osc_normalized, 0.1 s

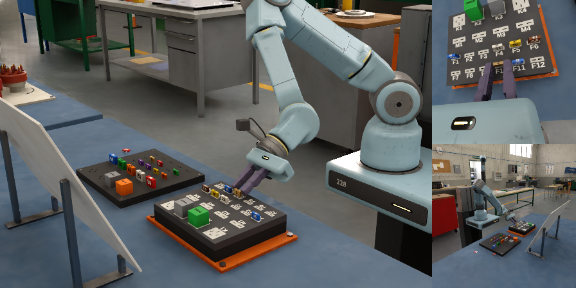R 556 -5 66, 85 0 -52, 0 -100 0, 18. Base. Camera 1204 792 537, -56 -75 -35, -80 60 -2

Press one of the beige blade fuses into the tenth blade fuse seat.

[0.000, 0.000, -0.006, 0.000, 0.000, 0.000, 1.00, 0.000, 0.000, 0.000]
